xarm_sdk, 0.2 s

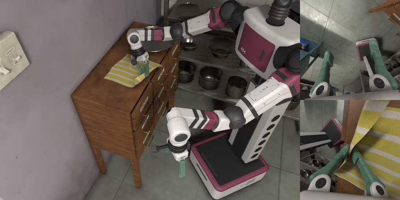R 473 -330 917, -12 34 -93, 59 -73 -34, 1. L 562 212 935, 0 0 -100, 0 -100 0, 100. Camera 813 621 1818, -24 -63 -74, -92 38 -3
right.set_servo_cartesian([473.4, -330.3, 917.0, -159.7, -6.3, 36.5])
right.set_gripper_position(12)
left.set_servo_cartesian([561.5, 212.1, 935.4, -180.0, 0.0, 0.0])
left.set_gripper_position(850)

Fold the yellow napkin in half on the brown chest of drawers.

right.set_servo_cartesian([473.9, -330.2, 916.6, -159.7, -6.2, 36.6])
right.set_gripper_position(0)
left.set_servo_cartesian([562.0, 212.0, 935.2, -180.0, 0.0, 0.0])
